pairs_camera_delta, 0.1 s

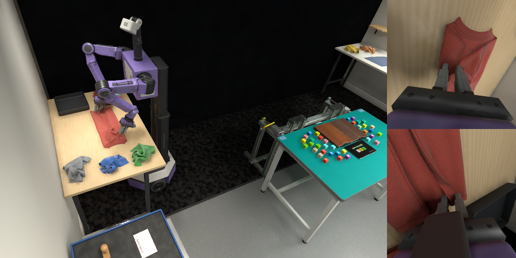R -831 -162 2219, -48 78 40, -75 -13 -65, 20. L -564 25 2030, -50 78 38, -74 -16 -66, 20. Base. Camera 2219, 8 -75 -65

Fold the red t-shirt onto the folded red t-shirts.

R: position x=-4 y=-2 z=-4 rotation rx=+3.2 ry=+4.1 rz=-4.3 | L: position x=-2 y=-2 z=-4 rotation rx=+1.1 ry=+1.0 rz=-1.8 | base forward=+0 left=+0 turn_left=+0.0
